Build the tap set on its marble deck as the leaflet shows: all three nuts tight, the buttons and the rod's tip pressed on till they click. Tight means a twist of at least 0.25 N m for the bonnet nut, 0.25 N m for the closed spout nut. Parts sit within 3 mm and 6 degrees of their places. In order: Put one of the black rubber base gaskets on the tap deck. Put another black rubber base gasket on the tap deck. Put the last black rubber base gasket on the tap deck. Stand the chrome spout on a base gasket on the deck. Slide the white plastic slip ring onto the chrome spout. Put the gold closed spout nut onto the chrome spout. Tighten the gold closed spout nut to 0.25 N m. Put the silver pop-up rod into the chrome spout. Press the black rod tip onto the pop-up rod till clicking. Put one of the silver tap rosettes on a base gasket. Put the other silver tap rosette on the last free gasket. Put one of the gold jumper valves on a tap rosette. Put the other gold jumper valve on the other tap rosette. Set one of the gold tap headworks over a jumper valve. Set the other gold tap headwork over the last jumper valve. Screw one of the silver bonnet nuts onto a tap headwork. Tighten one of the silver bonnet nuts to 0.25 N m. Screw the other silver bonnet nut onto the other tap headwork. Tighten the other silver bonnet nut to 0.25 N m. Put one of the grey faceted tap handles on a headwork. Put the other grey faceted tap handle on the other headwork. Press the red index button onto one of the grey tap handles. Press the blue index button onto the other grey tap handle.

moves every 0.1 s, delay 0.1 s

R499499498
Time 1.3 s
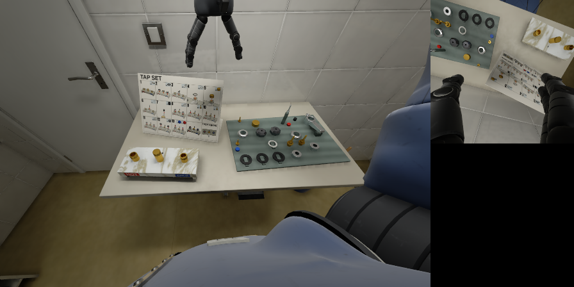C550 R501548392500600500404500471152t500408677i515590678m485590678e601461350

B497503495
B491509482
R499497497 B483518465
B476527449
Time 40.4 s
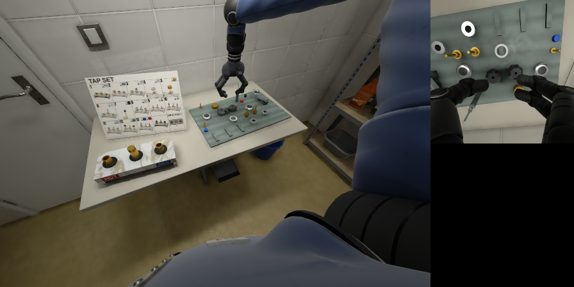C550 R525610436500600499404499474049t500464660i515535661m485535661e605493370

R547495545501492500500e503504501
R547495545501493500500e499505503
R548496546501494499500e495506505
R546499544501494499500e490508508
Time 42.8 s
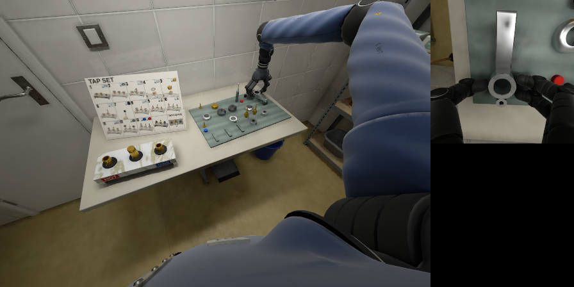C550 R571638480499600500410499457049t500464660i515535661m485535661e606522379

Rt500505499i500495499m500495499
R499498499
Rt500499500i500495500m500495500
Rt500498500i500499500m500499500
Rt500504498i500496498m500496498
Rt500511496i500493496m500494497
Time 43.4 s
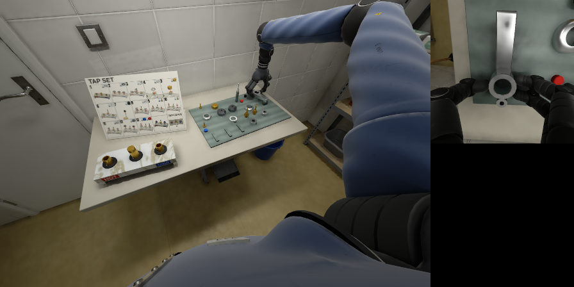C550 R571638480499600500410499457044t500464659i515531661m485530660e606522379

Rt500514495i500490496m500491496
Rt500512496
Rt500513495i500488496m500490497
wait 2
R500496498m500490497
Rt500511496i500490497m500492498
Rt500509497i500491498m500493499
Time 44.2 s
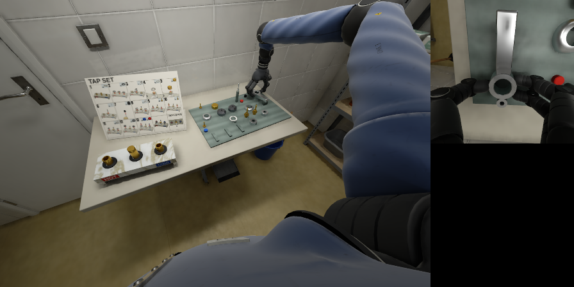C550 R571638480499600500410499457040t500467659i515530660m485529659e606522379

Rm500493498
Ri500491497
hold
R499496499
R499494499
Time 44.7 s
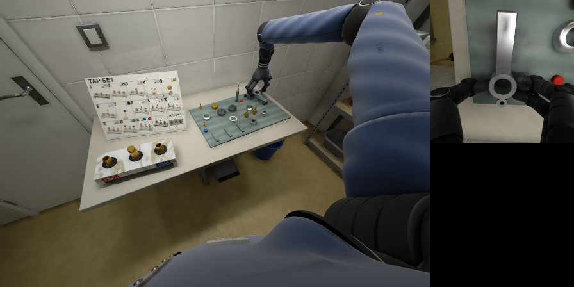C550 R571638479499600500410499457040t500467659i515530661m485529660e606522379

R499491499
R500488498
R500483498t500511496i500489496m500492497
R497478497500500499500t500512495m500490497
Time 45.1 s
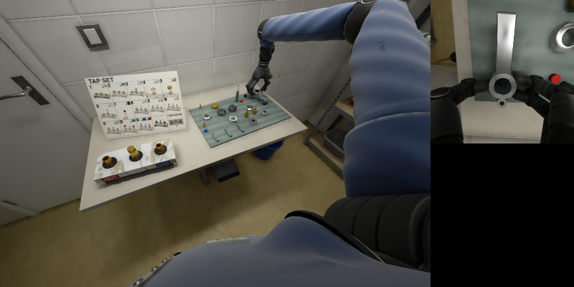C550 R571635479499600500410499457040t500467659i515530661m485529660e606521379

R490472492t500513494i500488495m500490496
R482467484
R475460477
R469454473e500478493
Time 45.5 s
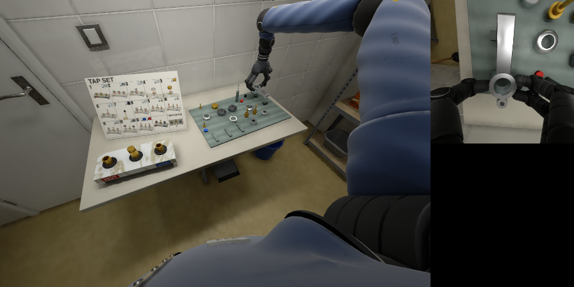C550 R567624475500600500410500457040t500467658i515530661m485529660e608516376

R465452470e498475492
R461455467e494472492
R456464463499501500500e491470492
R452475458e491476494
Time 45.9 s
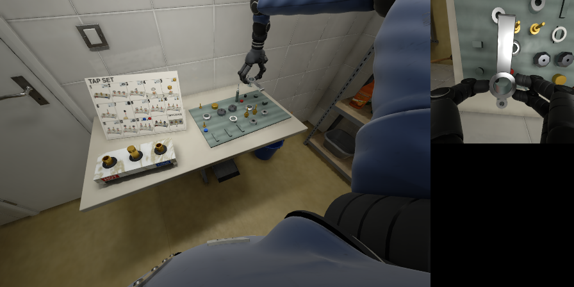C550 R552606463500600501410501457040t500467658i515530661m485529660e610504372

R449486455e492487498
R449494455e491495502
R448499455e486491502
R447500455499501501500e481485501
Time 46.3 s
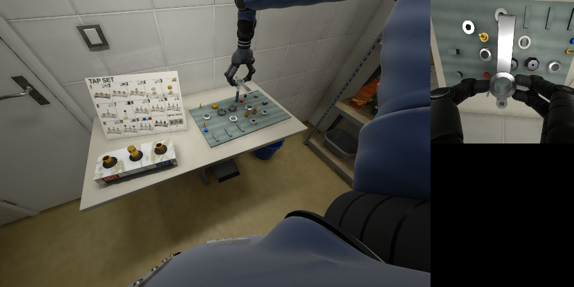C550 R532602445500600501409501458040t500467658i515530661m485529660e608496370

R448500455e479488503
R447500453498501501500e478496507
R447500454498501501500e478500509
R448500455e475500509
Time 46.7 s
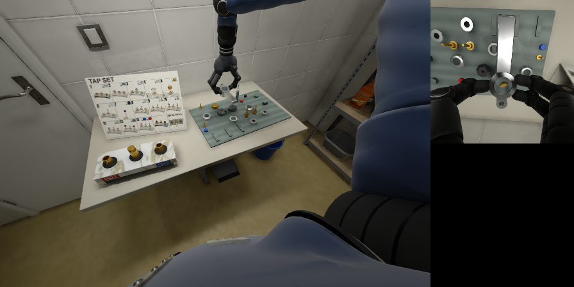C550 R511603427500600501409501459040t500467658i515530661m485529660e601490370

R448500454499501500500t500512496i500487494e472499509
R448500454e470500509
R447500454499501501500e467500509
R448500455499501501500e465500509
